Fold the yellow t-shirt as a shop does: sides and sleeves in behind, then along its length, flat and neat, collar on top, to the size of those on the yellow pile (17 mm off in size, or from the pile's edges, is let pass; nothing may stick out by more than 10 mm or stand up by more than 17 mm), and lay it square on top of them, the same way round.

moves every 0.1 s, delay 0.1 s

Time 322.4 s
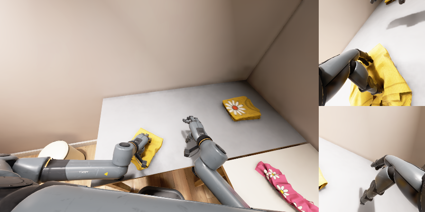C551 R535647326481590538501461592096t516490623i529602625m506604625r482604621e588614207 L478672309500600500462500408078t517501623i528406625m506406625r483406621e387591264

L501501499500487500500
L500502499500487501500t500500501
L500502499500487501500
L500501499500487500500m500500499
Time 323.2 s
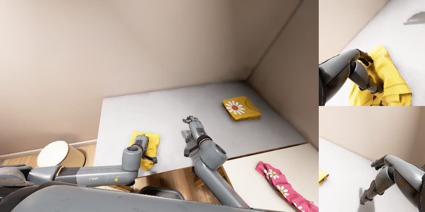C551 R535647326481590538501461592096t516490623i529602625m506604625r482604621e588614207 L479672309501600500497500400076t516499624i528407625m506406624r483408621e393601260

L500501499500491500500t501491500m500503500r500503500
L500501499499492500500t501497500i500504500m500503500r500504500
L500502499499492500500t500502500i500502500
L500502500500492500500t500503499m500502500r500504500
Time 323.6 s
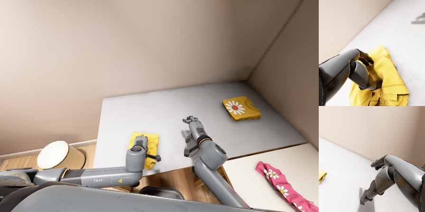C551 R535647326481590538501461592096t516490623i529602625m506604625r482604621e588614207 L479672309500600500509500400062t517490625i527412625m506410624r484412621e396605258

L500502500500493500500i500501500r500504500
L500502499499494501500t500502499
L500501499499496501500r500503500
Li500501500m500502500
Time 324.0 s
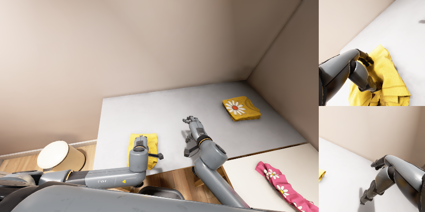C551 R535647326481590538501461592096t516490623i529602625m506604625r482604621e588614207 L479672309500600500519500402065t517493624i527412625m506411624r484416621e399607257

Lr500502500
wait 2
L500501500500499500500t500502500i500499500m500499500r500497500
L500501500500497500500i500498500m500498500r500494500
L500501500499496500500t500508500i501492500m500492500r499487500
